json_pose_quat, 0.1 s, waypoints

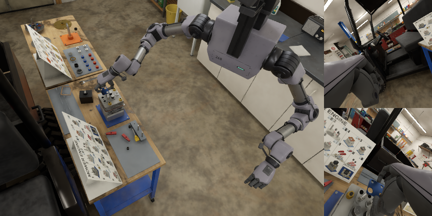R 433 -573 229, 7 -8 -99, 83 -54 10, 23, tips 15 21 108, 23 73 110, 5 45 64, -12 42 57, -28 39 52. L 435 359 236, 32 -14 -94, -94 9 -34, 0, tips 21 -44 80, 20 -47 125, 5 -44 74, -11 -40 66, -27 -37 60. Base. Camera 1035 166 1256, -55 -30 -78, -57 81 9
{"right": {"position": [0.433, -0.573, 0.229], "rotation": [0.053, 0.878, 0.476, 0.013], "gripper": 0.023, "thumb": [0.015, 0.021, 0.108], "index": [0.023, 0.073, 0.110], "middle": [0.005, 0.045, 0.064], "ring": [-0.012, 0.042, 0.057], "little": [-0.028, 0.039, 0.052]}, "left": {"position": [0.435, 0.359, 0.236], "rotation": [0.075, -0.653, 0.736, -0.163], "gripper": 0.000, "thumb": [0.021, -0.044, 0.080], "index": [0.020, -0.047, 0.125], "middle": [0.005, -0.044, 0.074], "ring": [-0.011, -0.040, 0.066], "little": [-0.027, -0.037, 0.060]}, "base": [0.000, 0.000, 0.000]}

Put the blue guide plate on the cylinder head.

{"right": {"position": [0.433, -0.573, 0.228], "rotation": [0.054, 0.878, 0.476, 0.013], "gripper": 0.008, "thumb": [0.015, 0.025, 0.108], "index": [0.022, 0.069, 0.109], "little": [-0.027, 0.039, 0.052]}, "left": {"rotation": [0.075, -0.654, 0.735, -0.163], "thumb": [0.021, -0.045, 0.081], "index": [0.021, -0.047, 0.125]}}
